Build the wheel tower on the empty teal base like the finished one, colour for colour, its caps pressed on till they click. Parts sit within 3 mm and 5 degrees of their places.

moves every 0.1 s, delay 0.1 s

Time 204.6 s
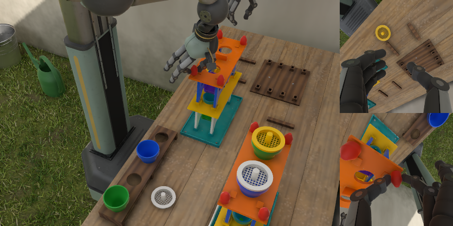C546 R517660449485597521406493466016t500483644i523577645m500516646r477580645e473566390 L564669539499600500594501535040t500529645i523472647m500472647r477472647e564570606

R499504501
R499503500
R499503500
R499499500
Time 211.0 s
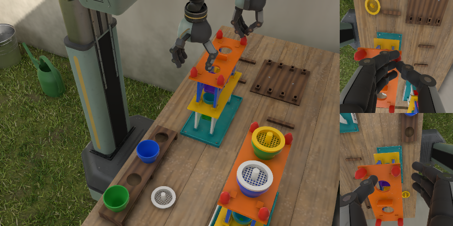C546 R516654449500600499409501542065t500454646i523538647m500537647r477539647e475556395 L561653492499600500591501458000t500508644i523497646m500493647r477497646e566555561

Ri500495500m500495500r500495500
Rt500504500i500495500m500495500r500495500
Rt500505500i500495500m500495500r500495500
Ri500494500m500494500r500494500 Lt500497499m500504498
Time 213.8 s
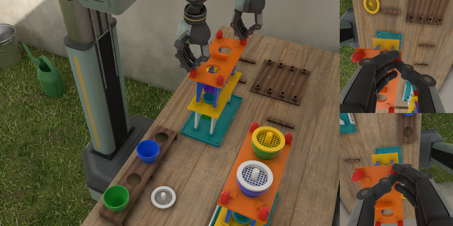C546 R515656450499600499410499544000t500492644i523502646m500506648r477502646e476557395 L560655492499600499591501458000t500508645i523497646m500493647r477497646e566556561

R498510501m500493497 L500510501i500501500r500501500
R499511501 L501511501
R499511501 L501513501
R498511501e504503502
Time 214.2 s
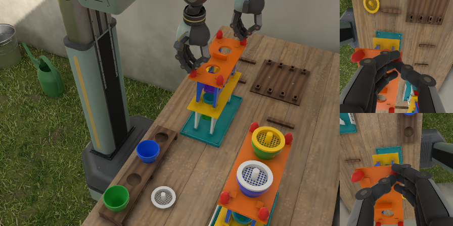C546 R515656450500600499410501544000t500492643i523500645m500506647r477500645e477558395 L560656492499600499591501458000t500506644i523498646m500492646r477498646e567557560

hold
hold
hold
R498507501 L500508501
R498504501 L500504501
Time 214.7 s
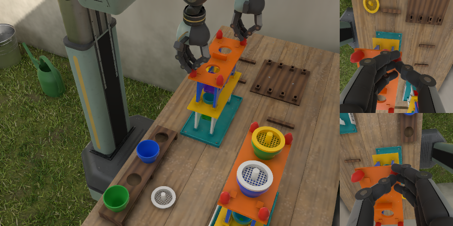C546 R515657450500600499410501544000t500492643i523500645m500506647r477500645e477557395 L560656492499600499591501458000t500506644i523498646m500492646r477498646e567557560

R498498501 L500498501
R499491501 L499492502
R504485499 L494486504
R510481496t500505499i500501500m500495498r500501500 L487482507
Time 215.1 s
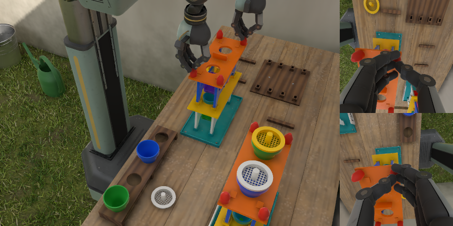C546 R515656450499600499410499544000t500492644i523500645m500505647r477500645e476556396 L561656492498600500591501458000t500506644i523498646m500492647r477498646e566556561

R521485490t500506498i500501500m500495497r500500499 L476485513t500495498i500501500m500506498r500501500
R532492484500499500500i500500499m500494497 L468491517i500502499m500507497r500501499e496491508
R536498483500499501500t500506497i500499500r500499500 L467497518501501500500t500494497r500502499
R534502484t500507497i500498500m500492497r500499500 L470501516t500493497i500502499m500508497
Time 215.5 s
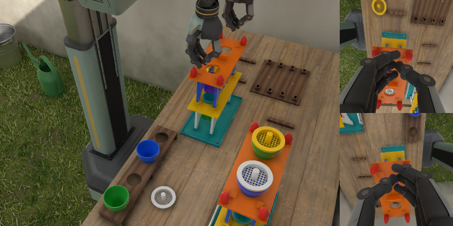C546 R524649446498600500410499543000t500494644i523501645m500507648r477500645e476554397 L551649496499600499591501458000t500506644i523498646m500492647r477498645e565552565

R523509489i500498500 L479509512t500492496
R512514494t500502500i500502501m500495498r500502501e510505504 L487513507t500498499i500498501m500505498r500498501
R504510498t500499500i500503501m500496498r500503501e506503502 L493509503t500501500m500505498
L497503501m500504498
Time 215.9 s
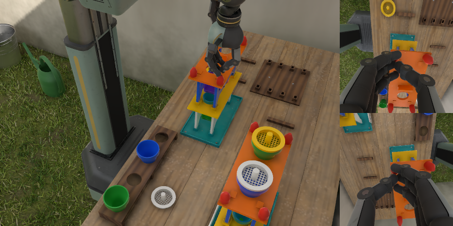C546 R535652441497600500410498543000t500494644i523499645m500507648r477500645e481556399 L543652501499600500590501457000t500505644i523500645m500492648r477500645e565553565

hold
hold
R498501502499500499500 L499502500t500498499m500504499
R497503502499500498500 L499505499
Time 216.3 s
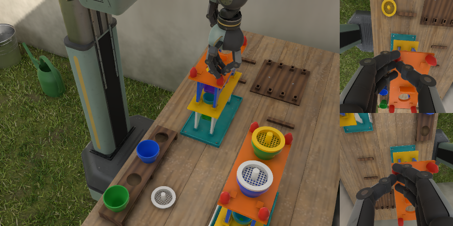C546 R536653440498600500410498543000t500492644i523502646m500507648r477502646e482556399 L541653501499600501590501457000t500507644i523498646m500493647r477498646e565553565

R498504502 L499506500
R499504501 L499505500
R499505501 L499505500
R499505501 L499506501t500496499i500501500m500505498r500501500
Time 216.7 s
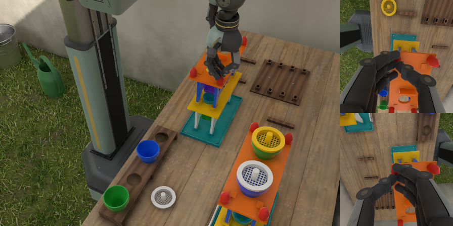C546 R535655441499600499410500543000t500492644i523502646m500507648r477502646e482557399 L541655501499600501590501457000t500507644i523498646m500493647r477498646e566554564

R499506500t500503499i500498500m500493498r500497500 L500508502500499500500t500495499
R499508500t500504499m500492498 L500509502m500506498
R499510500 L500511502
R500512500 L501513502
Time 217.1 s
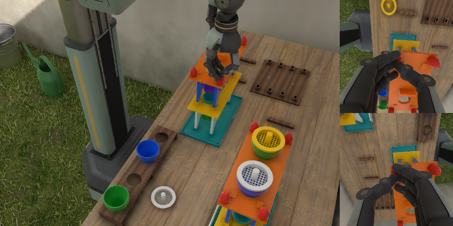C546 R535656441500600499410501543000t500493643i523501646m500507648r477501646e482558398 L541656501499600500591501458000t500506644i523498646m500492647r477499646e566555563

hold
L501512502
hold
R499511500 L500512502
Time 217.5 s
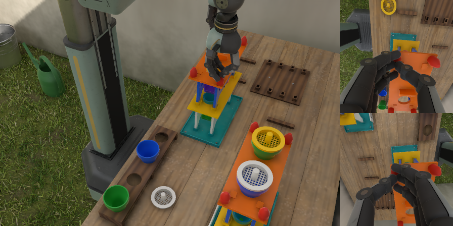C546 R535656441501600499410501543000t500493643i523500646m500507648r477500646e482558398 L541656500499600500591501458000t500505644i523499646m500491647r477499646e566556563

Rt500502500m500494498 L500511502t500497499i500499500r500499500
R499508500t500501500m500498500 L500508502t500502500i500495500m500503499r500495500
R499504500t500499500m500501500 L500504502t500511501i500486501m500494499r500486501
R499499500i500501500r500501500 L500498502t500517502i500482501m500488500r500481501
R498492500t500498500i500502500m500501500r500502500 L499490503t500518502i500484501m500486500
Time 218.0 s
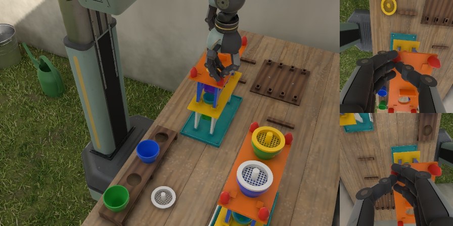C546 R535656440500600499410500543000t500493643i523500646m500508648r477500646e482558399 L541656500499600500591501458002t500509643i523491646m500489646r477491646e566556563

R497483498m500501500 L498479503t500513501
R494480493t500495500i500506500m500504499r500506500 L498475505t500506500m500496500r500496500e493485511
R489494480t500491501i500511500m500506499r500512500 L500486516t500502500e497492519
R486511468t500488502i500514501m500509500r500515501 L504503528e503504526
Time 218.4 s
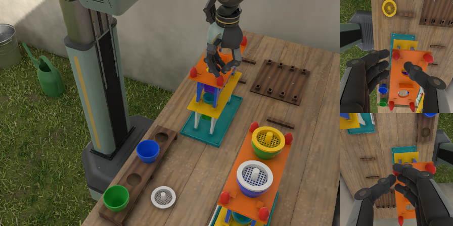C546 R534650438500600499410500543003t500490643i523504646m500510647r477503646e479556398 L542649502499600500591501458028t500524645i523478647m500478646r477479646e564551567

R485523462t500487501i500514501m500510500r500515501 L507523533e508516526
R485529460t500487501i500513501m500510500r500513501 L507537534e511524524
R484531459t500487500i500513500m500511499r500512500 L505543535e511529522
R483531459t500487500i500512500m500511499r500512500 L504543535500501500500e510530523
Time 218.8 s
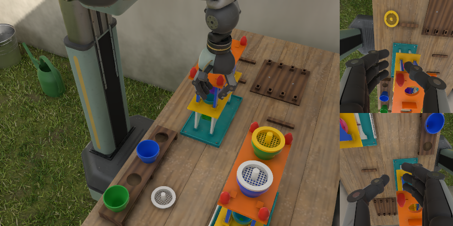C546 R528661421499600499410500543028t500476645i523520647m500521647r477521647e469561390 L544660516499600500591501458029t500524645i523478647m500477647r477478646e567557578

R483530460t500487500i500512500m500512500r500512500 L504542534e507529523
R482530460t500487500i500512500m500512500r500512500 L504542535e505531526
R481529461t500487500i500512500m500512500r500512500e479524488 L504541534e503534528
R479529462t500487500i500512500m500512500r500512500e478525489 L505541534e501542533
